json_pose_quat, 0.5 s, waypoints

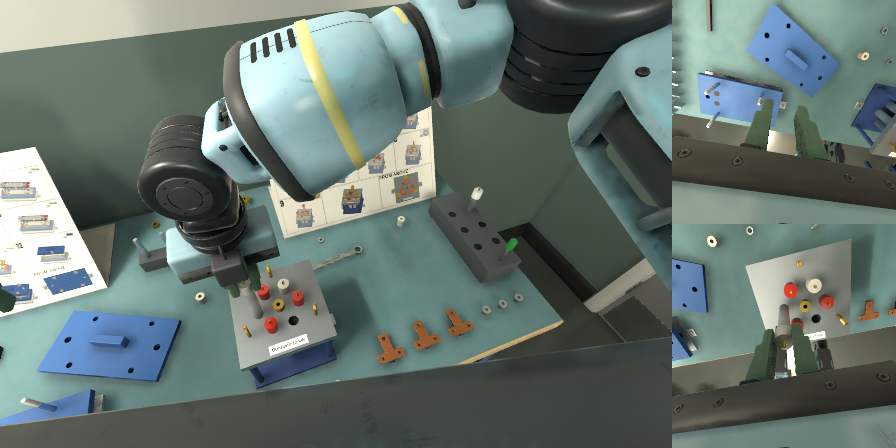R 348 90 225, 1 0 -100, 23 -97 1, 19. L 341 398 251, 0 0 -100, 22 -98 0, 26. Base. Head -7 50. Camera 120 -10 614, 63 -8 -77, -12 -99 0
{"right": {"position": [0.348, 0.090, 0.225], "rotation": [0.003, 0.993, 0.116, 0.004], "gripper": 0.019}, "left": {"position": [0.341, 0.398, 0.251], "rotation": [0.001, 0.994, 0.111, 0.001], "gripper": 0.026}, "base": [0.000, 0.000, 0.000], "head": [-0.121, 0.879]}

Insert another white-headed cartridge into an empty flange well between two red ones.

{"right": {"position": [0.348, 0.090, 0.170], "gripper": 0.000}, "left": {"position": [0.342, 0.398, 0.251]}}
